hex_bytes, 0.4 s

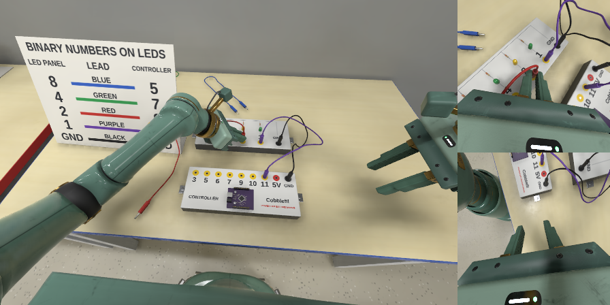R 282 302 150, -35 94 3, 9 0 100, 40. L 34 423 344, 65 70 29, 41 0 -91, 9. Base. Head 5 56. Camera 485, 0 83 56, 100 0 0

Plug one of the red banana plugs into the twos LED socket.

800800800800800800A287D47F8830800800800FFE800800800800800
